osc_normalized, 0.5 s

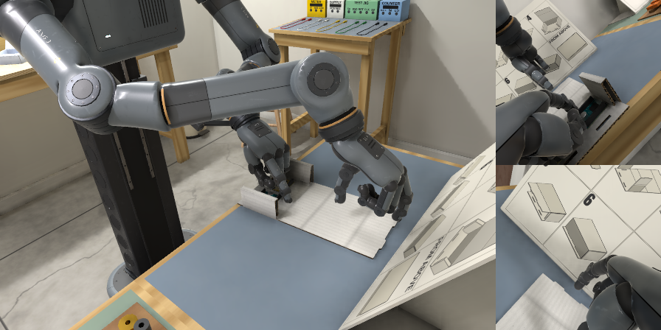R 699 -10 44, -11 -2 -99, 99 13 -11, 50, tips 17 1 123, 28 91 124, 6 44 75, -13 40 67. L 493 -7 -3, 21 -4 -98, -96 16 -21, 0, tips 35 -77 95, 30 -112 120, 6 -40 64, -13 -37 60. Base. Camera 884 -459 418, -60 61 -52, 74 66 -8

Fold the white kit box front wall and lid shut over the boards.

[0.051, 0.011, -0.109, 0.000, 0.000, 0.000, 0.42, 0.001, 0.084, -0.060, -0.002, -0.078, -0.067, 0.000, -0.003, -0.011, 0.001, 0.000, -0.009, -0.056, -0.001, 0.000, 0.000, 0.000, 0.000, 1.00, 0.000, 0.000, 0.000, 0.000, 0.012, 0.004, 0.000, 0.000, 0.000, 0.000, 0.000, 0.000, 0.000, 0.000, 0.000]
